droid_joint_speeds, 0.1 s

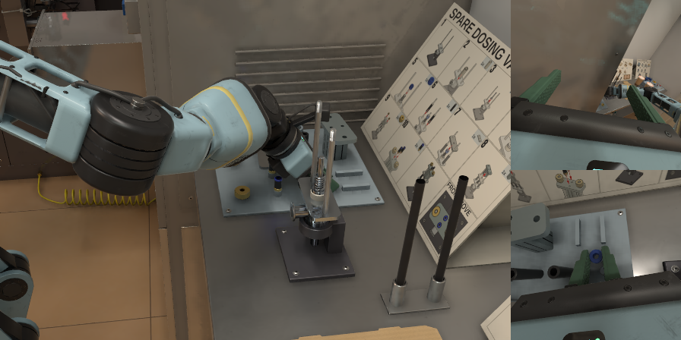R joints 84 41 -90 83 -149 50 70, 656 -276 16, 67 -6 -74, -9 -100 0, 20. L joints 64 117 -4 142 -40 17 1, 332 212 547, 70 -70 -14, -70 -71 7, 110. Torso joints 467. Base. Camera 210 -1063 646, 30 77 -56, 93 -35 2

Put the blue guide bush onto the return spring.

[0.07, 0.05, 0.03, 0.11, 0.07, 0.09, -0.04, 1.00, 0.01, 0.00, 0.00, 0.00, 0.00, 0.00, 0.00, 0.00, 0.000, 0.000, 0.000, 0.00]
